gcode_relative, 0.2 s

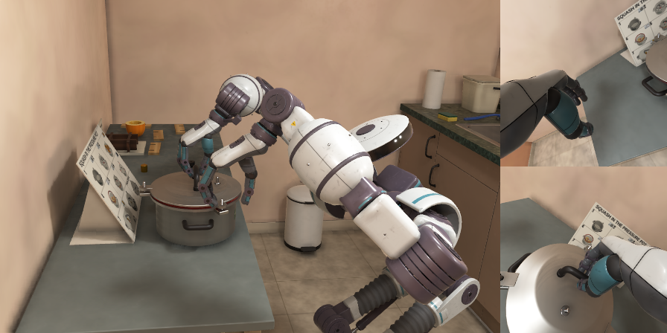R 647 -275 203, 0 0 -100, 96 -26 0, 10, tips 22 43 153, 34 73 154, 10 72 154. L 701 117 278, 0 0 -100, -97 26 0, 55, tips 21 -20 153, 33 -96 154, 9 -96 154. Base. Camera 1144 1121 762, -41 -84 -34, -90 43 4

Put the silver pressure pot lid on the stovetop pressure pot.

T1 G91 G1 X0.2 Y0.3 Z-2.0 A0.0 B0.0 C0.0 S0.0
T1 M100 (thumb) -0.5 -23.6 9.0
T1 M100 (index) 2.3 10.9 4.4
T1 M100 (middle) 1.6 13.3 7.2
T2 G91 G1 X0.0 Y0.0 Z0.0 A0.0 B0.0 C0.0 S55.5
